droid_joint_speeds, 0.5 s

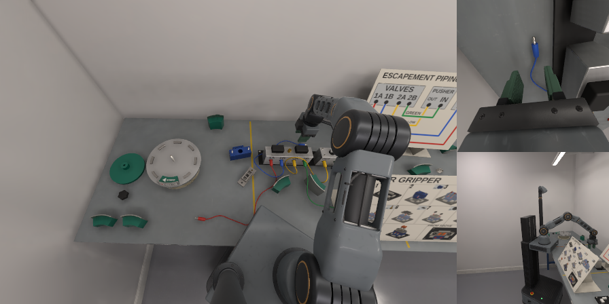R joints -21 53 77 0 51 76, 572 200 72, -1 0 -100, -82 -58 1, 40. Torso joints 573. Base. Head 35 60. Camera -5 205 734, 41 29 -87, 57 -82 0

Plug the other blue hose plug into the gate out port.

[0.01, 0.11, -0.09, 0.01, -0.02, 0.01, 0.57, 0.000, 0.000, 0.000, 0.000, 0.00, 0.00]
